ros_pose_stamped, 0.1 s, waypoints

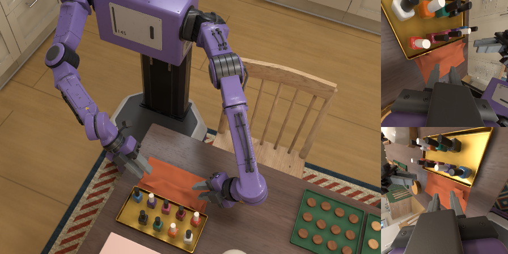R 559 236 838, 5 71 -71, 34 -68 -65, 27. L 551 422 837, -3 -69 -72, -33 -67 66, 26. Camera 1099 562 2003, -53 -18 -82, -39 92 5
right_pose: {position: {x: 0.5591, y: 0.2355, z: 0.8382}, orientation: {x: -0.911, y: -0.152, z: -0.088, w: 0.372}}
right_gripper: {position: 0.0266}
left_pose: {position: {x: 0.5507, y: 0.4219, z: 0.8374}, orientation: {x: 0.913, y: -0.162, z: 0.050, w: 0.370}}
left_gripper: {position: 0.0258}

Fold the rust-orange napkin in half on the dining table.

right_pose: {position: {x: 0.5593, y: 0.2324, z: 0.8349}, orientation: {x: -0.912, y: -0.148, z: -0.086, w: 0.373}}
right_gripper: {position: 0.0176}
left_pose: {position: {x: 0.5519, y: 0.4201, z: 0.8354}, orientation: {x: 0.920, y: -0.158, z: 0.072, w: 0.351}}
left_gripper: {position: 0.0288}
